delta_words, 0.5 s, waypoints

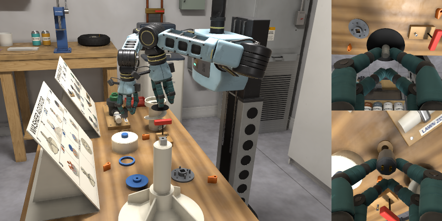R -145 460 1157, 0 100 0, 36 0 93, 21, tips 18 -18 130, 19 18 130, -19 7 130, -19 -3 130. L 6 338 947, 20 98 5, -27 0 96, 7, tips 19 10 131, 19 -13 131, -19 -7 130, -19 4 130. Base. Camera 568, 1 37 93, 100 -2 0

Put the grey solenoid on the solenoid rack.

R right 1 down 22 near 9 cw 8 close 15t500524489i501461475m500467475r500533474 L close 7t500494497i500510497m500509496r500492496 B500500500
